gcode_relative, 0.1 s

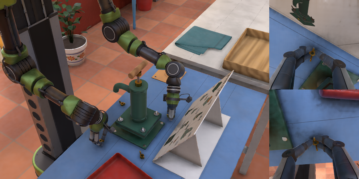R 385 -158 782, 0 0 -100, 0 -100 0, 6, tips 0 -11 144, 12 10 146, -12 14 147. L 576 127 782, 0 0 -100, 42 -91 0, 6, tips 0 11 145, 12 -11 146, -12 -14 146. Base. Camera 953 -737 1737, -43 64 -64, 84 55 -1

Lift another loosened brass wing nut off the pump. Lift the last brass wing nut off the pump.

T1 G91 G1 X-0.5 Y-0.2 Z-0.8 A0.0 B0.0 C0.0 S0.0
T2 G91 G1 X0.0 Y0.0 Z0.0 A0.0 B0.0 C0.0 S0.0
